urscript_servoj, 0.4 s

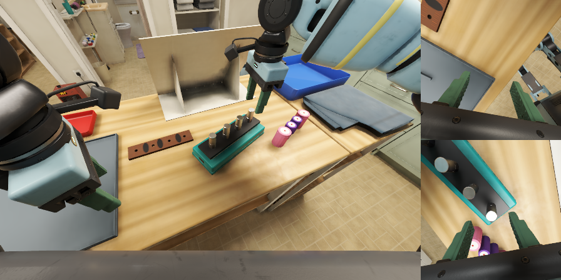R joints 133 26 -85 84 99 -100 136, 564 -130 134, 0 0 -100, 98 22 0, 58. L joints 151 51 -89 141 -60 91 42, 306 184 145, 0 0 -100, -75 -66 0, 66. Torso joints 329. Base. Head 0 51. Camera 215 0 384, 63 0 -77, 0 -100 0
servoj([2.3255, 0.4578, -1.4911, 1.4619, 1.7274, -1.7528, 2.3774]) # right
rq_move(121) # right
servoj([2.6351, 0.8863, -1.5448, 2.4539, -1.0500, 1.5870, 0.7276]) # left
rq_move(101) # left
set_torso([0.329])
set_base([0.000, 0.000, 0.0000])
set_head([0.0001, 0.8850])

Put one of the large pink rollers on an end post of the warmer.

servoj([2.3283, 0.5261, -1.4661, 1.5299, 1.7318, -1.7793, 1.7169]) # right
servoj([2.6402, 0.8859, -1.5410, 2.4518, -1.0445, 1.5898, 0.7273]) # left
set_torso([0.327])
